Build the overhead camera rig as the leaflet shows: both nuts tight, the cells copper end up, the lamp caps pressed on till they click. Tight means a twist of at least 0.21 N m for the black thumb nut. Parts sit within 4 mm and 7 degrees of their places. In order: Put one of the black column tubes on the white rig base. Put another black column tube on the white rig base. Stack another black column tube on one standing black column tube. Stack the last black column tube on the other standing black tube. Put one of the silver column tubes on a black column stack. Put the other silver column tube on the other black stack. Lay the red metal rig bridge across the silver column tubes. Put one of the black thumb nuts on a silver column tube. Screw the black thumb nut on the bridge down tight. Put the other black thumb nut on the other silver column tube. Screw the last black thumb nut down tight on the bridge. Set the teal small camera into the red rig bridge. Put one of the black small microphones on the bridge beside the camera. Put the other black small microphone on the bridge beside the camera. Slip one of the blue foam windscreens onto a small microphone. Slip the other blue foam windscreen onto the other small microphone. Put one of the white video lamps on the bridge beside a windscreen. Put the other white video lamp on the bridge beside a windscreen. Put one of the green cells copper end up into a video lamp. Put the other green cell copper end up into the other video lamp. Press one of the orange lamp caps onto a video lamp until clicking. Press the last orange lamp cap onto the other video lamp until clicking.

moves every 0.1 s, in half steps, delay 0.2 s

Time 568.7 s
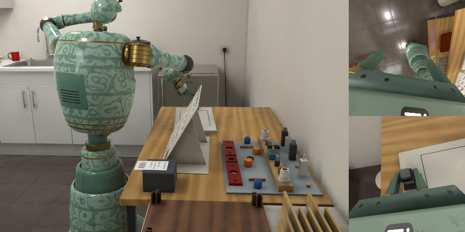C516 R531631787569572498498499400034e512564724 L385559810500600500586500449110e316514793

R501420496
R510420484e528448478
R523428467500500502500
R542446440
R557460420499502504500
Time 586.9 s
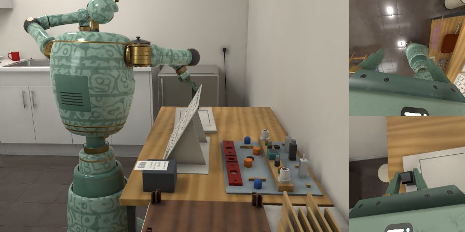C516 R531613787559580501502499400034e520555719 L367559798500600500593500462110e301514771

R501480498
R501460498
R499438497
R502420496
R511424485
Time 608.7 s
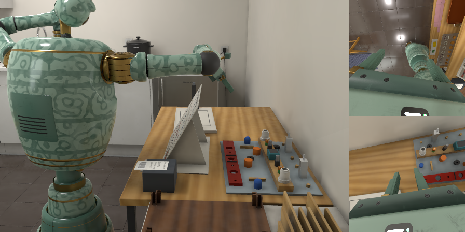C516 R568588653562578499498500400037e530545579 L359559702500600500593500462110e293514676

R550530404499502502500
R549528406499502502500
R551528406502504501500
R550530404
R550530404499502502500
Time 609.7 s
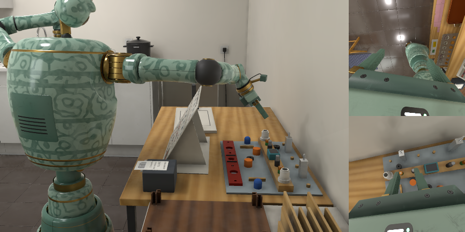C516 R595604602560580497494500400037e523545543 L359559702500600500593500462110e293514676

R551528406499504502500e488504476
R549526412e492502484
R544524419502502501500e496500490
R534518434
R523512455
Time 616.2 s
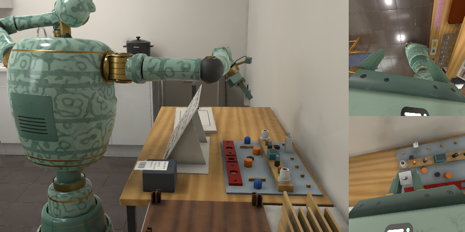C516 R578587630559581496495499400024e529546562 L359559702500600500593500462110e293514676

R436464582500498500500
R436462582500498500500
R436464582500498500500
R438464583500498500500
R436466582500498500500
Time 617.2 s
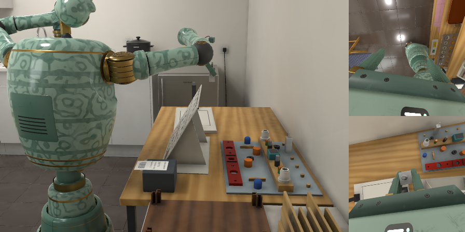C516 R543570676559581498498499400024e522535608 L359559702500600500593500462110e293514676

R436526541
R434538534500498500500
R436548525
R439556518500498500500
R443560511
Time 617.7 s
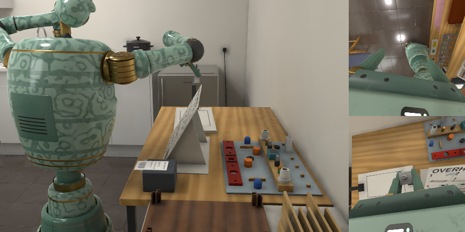C516 R526577688559580500500500400024e515536620 L359559702500600500593500462110e293514676

R455552505499498502500
R470536500
R486518498
hold
hold
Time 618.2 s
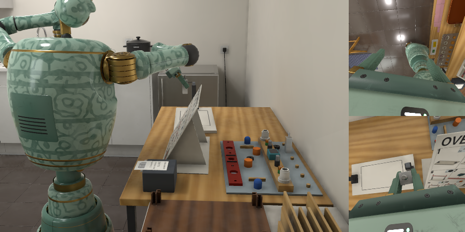C516 R514589690559581500501499400024e512540624 L359559702500600500593500462110e293514676

hold
hold
R499498497
hold
hold
R501498498
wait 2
R518498499
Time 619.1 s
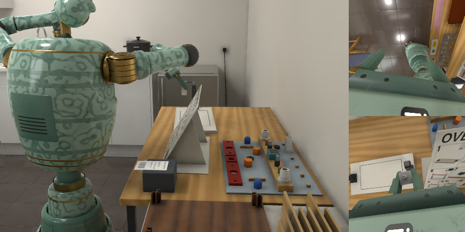C516 R514590690559581500501499400024e512541624 L359559702500600500593500462110e293514676

R538498498
R555500499502498501500
R558502500503498499500
R544508498
R522514498
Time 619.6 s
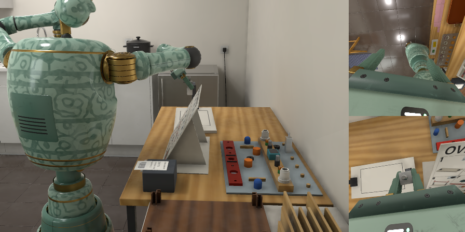C516 R524590690559581501502500400024e515543621 L359559702500600500593500462110e293514676

R509510499
hold
hold
hold
R498500499500498500500
R498506499500494500500
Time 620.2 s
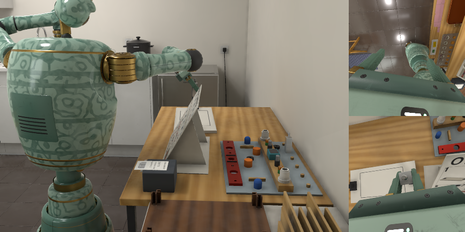C516 R528593690559581501502500400024e515545620 L359559702500600500593500462110e293514676

R498510499500492500500
R498510499
R500508500
R500510500
R498510499
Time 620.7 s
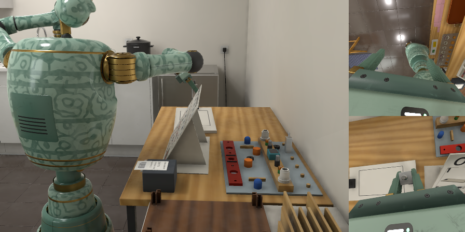C516 R527595690559581504506500400024e516546619 L359559702500600500593500462110e293514676

R498510499
R500510500
R500510500
R498506499
R499502497
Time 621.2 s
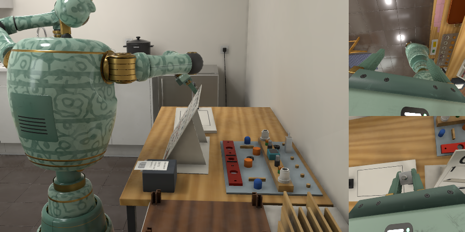C516 R527598690559581503506500400024e516548619 L359559702500600500593500462110e293514676

hold
hold
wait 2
R500500500499500502515
R500500500499500502510
hold
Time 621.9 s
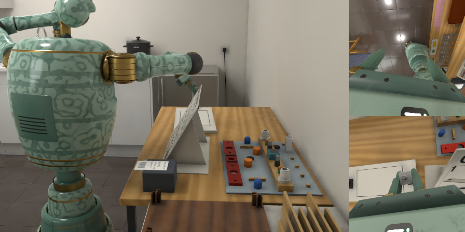C516 R527598690559580503506500400024e516548619 L359559702500600500593500462110e293514676

hold
R499494497
R498480499
R500462500
R500438500
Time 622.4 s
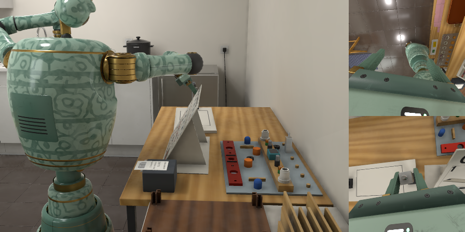C516 R527597690559581503506500400034e516548619 L359559702500600500593500462110e293514676

R502420496
R507418492
R519432484500502500503
R547462463
R574490442500502500504
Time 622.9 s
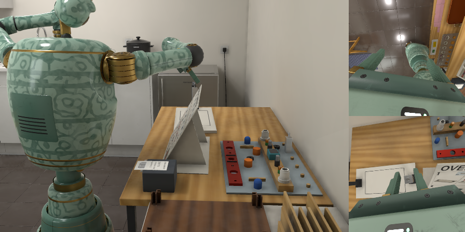C516 R529579688559581503506500400034e517538617 L359559702500600500593500462110e293514676

R585506429500504500500
R584510426
R575514423500504500500
R566518417
R561522410500504500500
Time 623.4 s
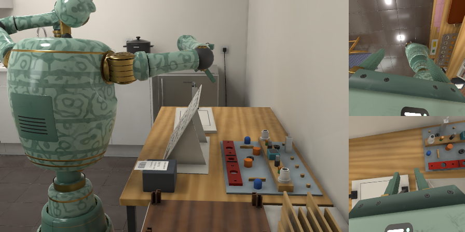C516 R548579672559581502503500400038e524541602 L359559702500600500593500462110e293514676

R556524406
R552526405500504500500
R550528404
R551528402500504500500
R550528404
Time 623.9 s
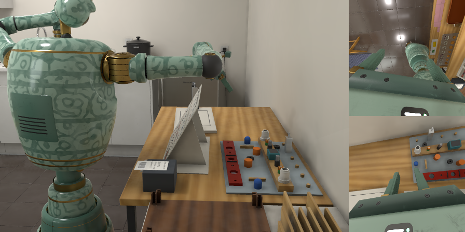C516 R565586645559581500500500400038e530545573 L359559702500600500593500462110e293514676

R550526404499504502500
R550526404499504502500
R548528403500504500500
R548528403500504500500
R550526404
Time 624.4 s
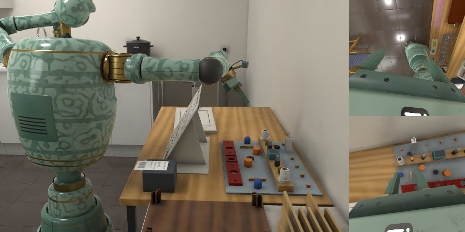C516 R578593619559581498497500400038e526545551 L359559702500600500593500462110e293514676

R550526404500504500500e479498442
R550526404
R550526404502504501500
R550526404
R549526406501504498500
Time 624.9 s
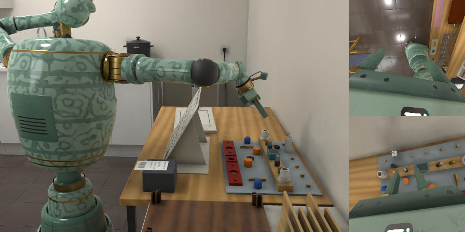C516 R592601593558581496494500400038e520544536 L359559702500600500593500462110e293514676

R548526409e485504474
R543524416500502500500
R534518434500502500500
R523512453
R511504479501502498500
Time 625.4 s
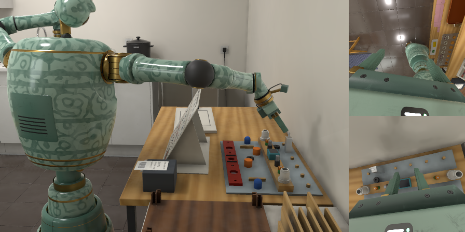C516 R603607572558581495492499400038e517544531 L359559702500600500593500462110e293514676

hold
hold
R500500500
hold
B502501500
B507502500
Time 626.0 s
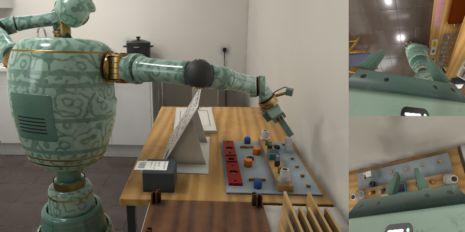C516 R605608567558581494491500400038e516544530 L359559702500600500593500462110e293514676

B512503500
B516505500
B520507500
B524508500
B527508500
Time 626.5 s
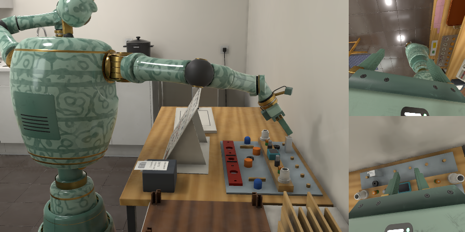C516 R606608575558581495491500400038e517544538 L360558709500600500593500462110e294514683

B530509500
B531510500
B531510500
B531510500
B531509500
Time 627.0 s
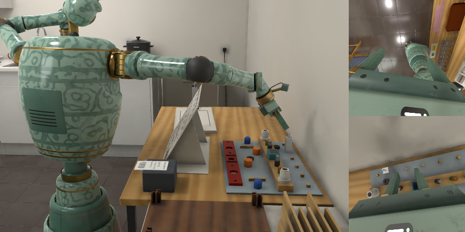C516 R607608589558581494491500400038e518544550 L361559724500600500593500462110e295514696

B529509499
B526508499
B522507500
B519506500
B514504500
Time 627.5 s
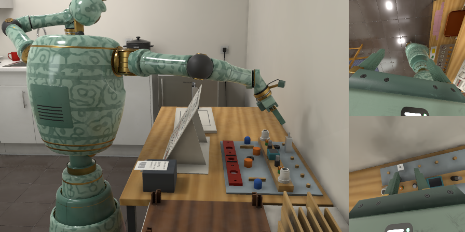C516 R609608605558581494491500400038e520544567 L363559740500600500592500462110e297514712

B509503500
B505502500
hold
hold
hold
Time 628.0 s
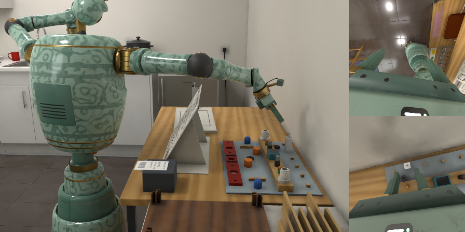C516 R609608611558581494491500400038e520544574 L363559746500600500592500462110e297514719

R512508498
R527516498
R545528497
R554536494
R547530495
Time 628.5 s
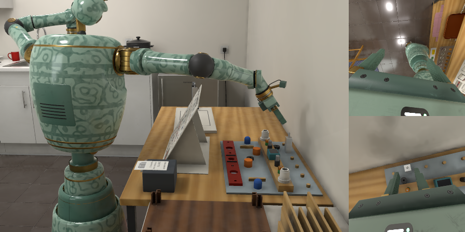C516 R615612610558581494491500400038e523545578 L363559746500600500592500462110e297514719

R534520497
R517510496501500498500
R505502498
hold
hold
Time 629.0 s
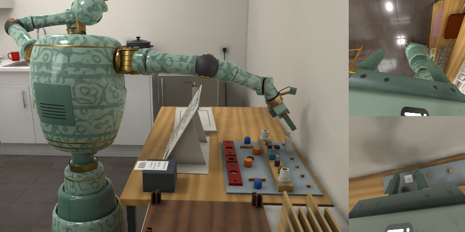C516 R622617609558581495491500400038e527547587 L363559746500600500592500462110e297514719

hold
hold
R500500500
R499500502
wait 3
R498516499498500499500
R497536501496500500500
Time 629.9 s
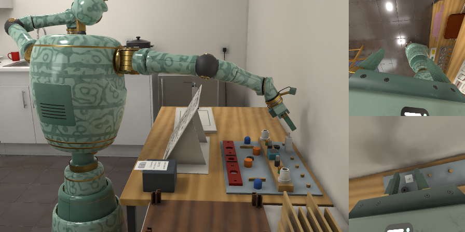C516 R622617609559581495491500400038e527547587 L363559746500600500592500462110e297514719

R497552501
R499556502
R500558500
R501556498
R499544497
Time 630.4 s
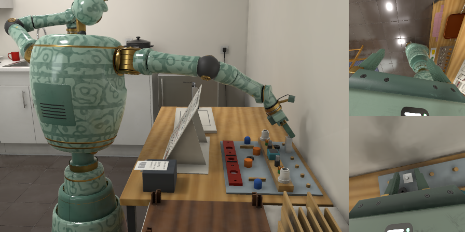C516 R622628610558581493491498400038e530550594 L363559746500600500592500462110e297514719

R498528499
R498514499
hold
hold
R500498500500500500462
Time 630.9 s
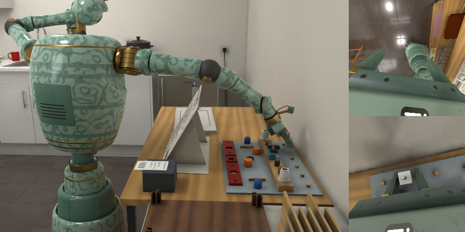C516 R622637610558581493491498400038e531553598 L363559746500600500592500462110e297514719

hold
hold
hold
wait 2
R500482500
R497462503
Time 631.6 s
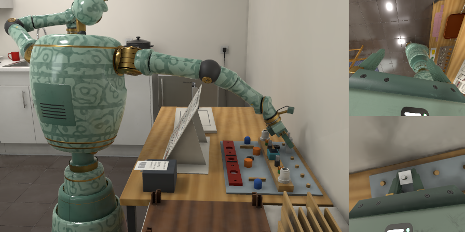C516 R622637610558581493491498400024e531553599 L363559746500600500592500462110e297514719

R489444517
R482432534500498500500
R471430555
R462432573500498500500
R460432581500498500500
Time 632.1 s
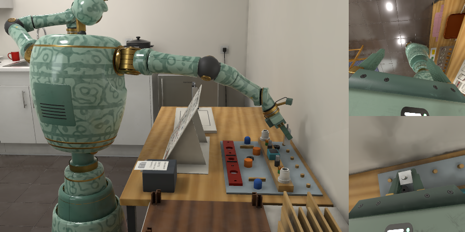C516 R620627613558581493491498400024e529549591 L363559746500600500592500462110e297514719

R458434582
R456438581502498501500
R452444582499496502500
R448450580499496502500
R445454581
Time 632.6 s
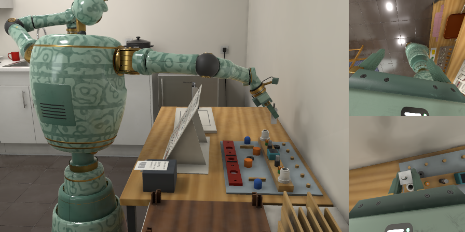C516 R608608636559581495493499400024e528546588 L363559746500600500592500462110e297514719

R441460582
R434468581499498502500
R429474579
R427480578500498500500
R423484579500498500500e514496545
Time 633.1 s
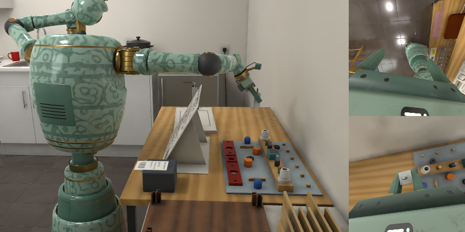C516 R593597657559581496495499400024e531546595 L363559746500600500592500462110e297514719

R419488577499498502500e512492550
R419488577499498502500
R419492577499498502500
R419492577499498502500
R420492575500496500500
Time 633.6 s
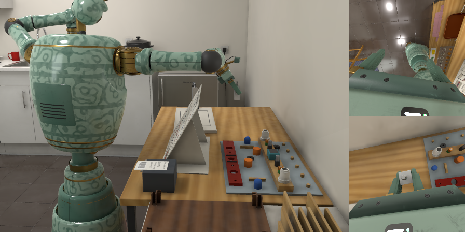C516 R575593676559581497497499400024e533545606 L363559746500600500592500462110e297514719

R420490575
R420490575e494484584
R419490577499498502500
R420488575
R420488575500498500500
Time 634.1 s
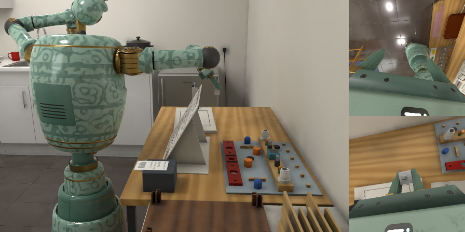C516 R553591697559581499499499400024e533543627 L363559746500600500592500462110e297514719

R420488575
R420488575500498500500
R420488575502496501500
R423490572
R430490566
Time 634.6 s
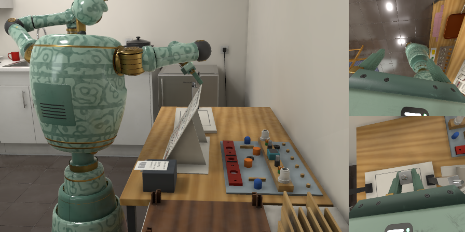C516 R532589718559581499500499400024e526538651 L363559746500600500592500462110e297514719

R447492552
R463494532
R481496514
R494498504500498500500
R500498500
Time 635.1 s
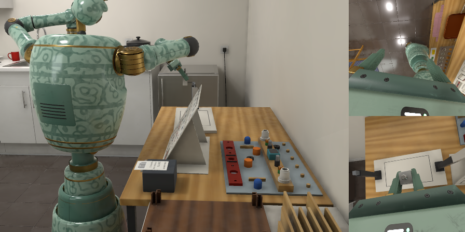C516 R516587734558581500501500400024e515536668 L363559746500600500592500462110e297514719

hold
hold
B502501500
B504502500
B507502500
B510503500
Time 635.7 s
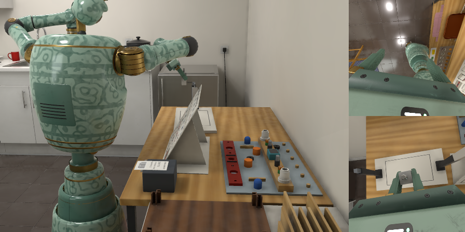C516 R515587734558581501502500400024e514536669 L363558746500600500592500462110e297514720

B513505500
B515506500
B518506500
B520507500
B522508500
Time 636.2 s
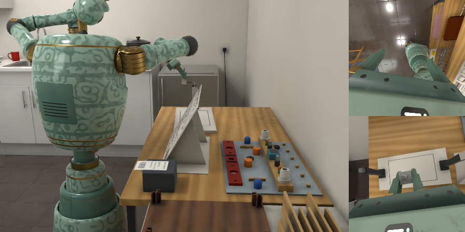C516 R515587741558581501502500400024e514536675 L364559752500600500592500462110e297514726

B523508500
B525509500
B526509500
B526509500
B526509500
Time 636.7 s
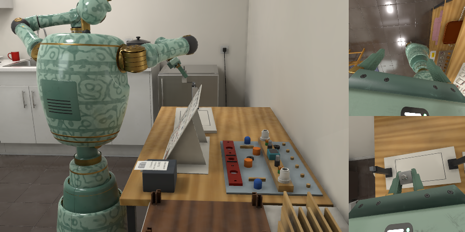C516 R516587753558581501502500400024e515536688 L364559765500600500592500462110e298514738

B527510499
B526510500
B525509500
B524508500
B523508500
